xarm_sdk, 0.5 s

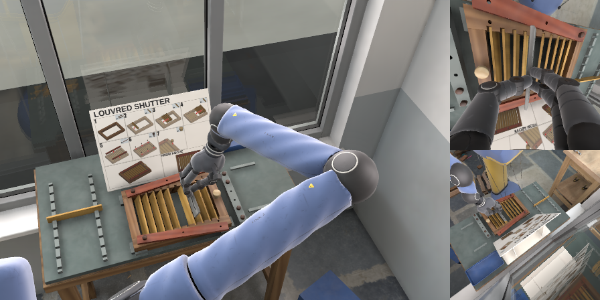R 441 -649 128, 13 33 -94, 30 89 35, 0, tips 0 2 169, 15 18 180, -15 19 180. Base. Camera -363 -110 1386, 52 -43 -74, -61 -79 3
arm.set_servo_cartesian([441.3, -649.2, 128.3, 159.5, 0.8, 161.0])
arm.set_gripper_position(0)
arm.move_thumb(0.0, 2.5, 168.5)
arm.move_index(15.2, 18.4, 179.6)
arm.move_middle(-15.2, 18.6, 179.8)
base.move(0.0, 0.0, 0.0)

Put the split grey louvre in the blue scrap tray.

arm.set_servo_cartesian([436.8, -710.3, 139.5, 161.0, 1.3, 179.5])
arm.move_thumb(0.0, 13.5, 160.8)
arm.move_index(15.2, 9.8, 176.7)
arm.move_middle(-15.2, 10.8, 177.4)
